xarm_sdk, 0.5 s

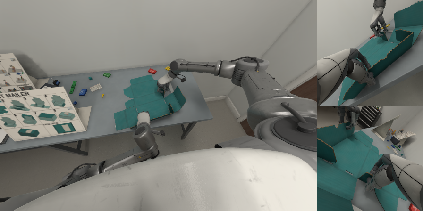R 622 -171 44, -1 0 -100, -3 100 0, 0, tips 19 43 121, 20 57 122, 7 49 67, -11 47 60. L 409 -10 49, 21 -1 -98, -98 5 -21, 0, tips 18 -43 122, 21 -58 123, 7 -49 68, -11 -47 60. Base. Head -13 58. Camera 122 -17 682, 52 -12 -85, -23 -97 0
right.set_servo_cartesian([621.8, -171.2, 44.0, 179.8, -0.3, -178.6])
right.set_gripper_position(0)
right.move_thumb(18.5, 43.3, 121.4)
right.move_index(19.7, 57.4, 121.6)
right.move_middle(7.2, 49.1, 67.4)
right.move_ring(-10.7, 47.1, 60.3)
left.set_servo_cartesian([409.5, -10.3, 49.0, -167.9, 0.0, -92.9])
left.set_gripper_position(0)
left.move_thumb(18.5, -43.2, 121.8)
left.move_index(20.8, -57.9, 122.7)
left.move_middle(7.0, -48.5, 67.5)
left.move_ring(-10.7, -46.9, 60.2)
base.move(0.0, 0.0, 0.0)
head.move(-13.4, 57.7)

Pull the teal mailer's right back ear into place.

right.set_servo_cartesian([622.0, -172.4, 41.9, 180.0, -0.4, -178.7])
right.move_thumb(18.2, 40.4, 121.6)
right.move_index(19.3, 60.1, 121.6)
right.move_middle(7.1, 48.6, 67.9)
right.move_ring(-10.6, 46.4, 60.6)
left.set_servo_cartesian([409.4, -10.4, 49.1, -168.0, 0.1, -93.1])
left.move_thumb(18.1, -39.1, 121.3)
left.move_index(20.2, -61.3, 121.9)
left.move_middle(7.1, -48.5, 67.9)
left.move_ring(-10.6, -46.3, 60.5)
base.move(0.0, 0.1, 0.0)
